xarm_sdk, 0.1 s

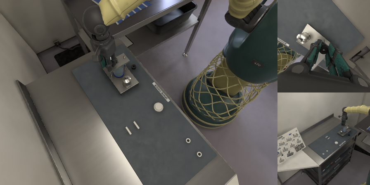R 753 -535 156, 0 0 -100, 15 -99 0, 23. Camera 995 -165 755, -34 -26 -90, -64 76 2
arm.set_servo_cartesian([753.2, -535.0, 155.7, 179.8, -0.1, 8.4])
arm.set_gripper_position(176)

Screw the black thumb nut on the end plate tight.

arm.set_servo_cartesian([752.4, -534.1, 156.2, 179.8, -0.1, 7.8])
arm.set_gripper_position(3)
